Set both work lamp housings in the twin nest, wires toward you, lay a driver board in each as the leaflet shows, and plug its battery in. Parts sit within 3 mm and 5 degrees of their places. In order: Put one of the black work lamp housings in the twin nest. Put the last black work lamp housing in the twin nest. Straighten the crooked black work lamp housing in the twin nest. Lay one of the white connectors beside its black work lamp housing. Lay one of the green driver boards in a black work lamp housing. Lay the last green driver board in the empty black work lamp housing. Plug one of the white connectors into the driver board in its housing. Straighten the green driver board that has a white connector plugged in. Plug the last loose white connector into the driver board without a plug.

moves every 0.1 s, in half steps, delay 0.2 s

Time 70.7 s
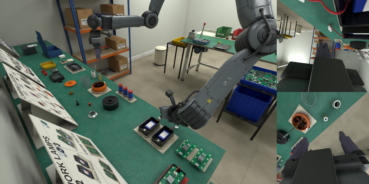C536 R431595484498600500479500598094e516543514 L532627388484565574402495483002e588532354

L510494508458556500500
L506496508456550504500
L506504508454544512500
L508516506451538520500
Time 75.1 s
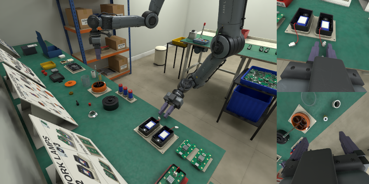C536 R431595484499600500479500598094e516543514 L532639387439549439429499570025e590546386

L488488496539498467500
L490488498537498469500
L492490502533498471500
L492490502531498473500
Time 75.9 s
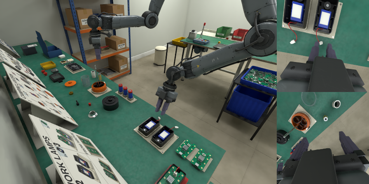C536 R431595484499600500479500598094e516543514 L528633387474593473426499567025e600531358

hold
hold
L502502502
L502500500500500500515
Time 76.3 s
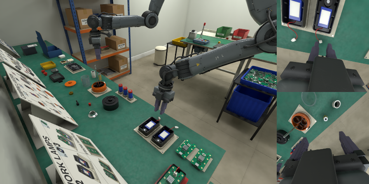C536 R431595484499600500479500598094e516543514 L528632387483597483425498567025e604531362

L509498482502500498500
L520496457504502496500
L535496427508506494500
L548494400510508492500e529466473
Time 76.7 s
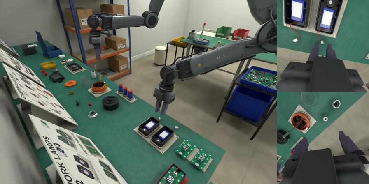C536 R431595484499600500479500598094e516543514 L530632382484598485426499567025e606530362

L552494388510508490500e517462461
L550494386510506490500e504464458
L548498394512506490500
L550500400510508490500
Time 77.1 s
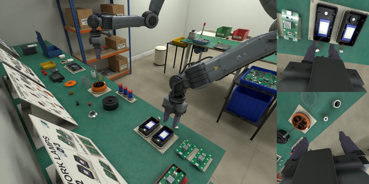C536 R431595484499600500479500598094e516543514 L540630359490599493430498571040e611522354

L541502418508506492500
L530502439504502494500
L515500465
L506500488
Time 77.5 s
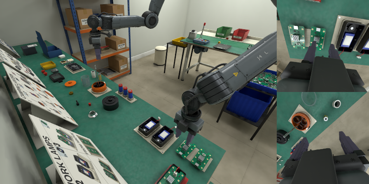C536 R431595484499600500479500598094e516543514 L549630340496600499433498574040e609516347

hold
hold
L500512500
L500524498
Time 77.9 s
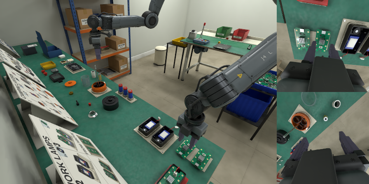C536 R431595484499600500479500598094e516543514 L550630338497600499433499574040e609516347

L502534500
L504538500500502500500
L504530500
L502516500
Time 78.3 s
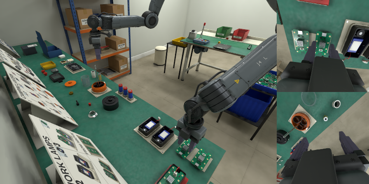C536 R431595484498600500479500598094e516543514 L551637338497600499433499574040e607520349

L500508500
hold
hold
L500498500500500500474
